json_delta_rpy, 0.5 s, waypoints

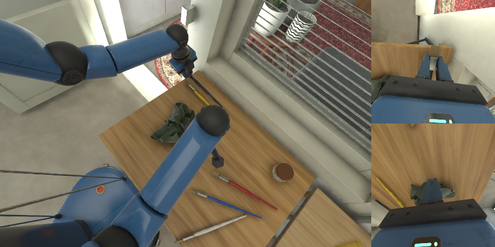R 486 -89 89, 0 14 -99, -100 1 0, 1. L 695 170 58, 33 0 -95, 95 0 33, 20. Base. Camera 293 -200 679, 35 27 -90, 76 -65 9

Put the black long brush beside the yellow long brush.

{"right": {"grip": 0.05}, "left": {"position": {"x": 11.6, "y": -52.6, "z": -8.9}, "rotation": {"roll": -0.3, "pitch": -0.9, "yaw": 0.0}, "grip": 0.11}}
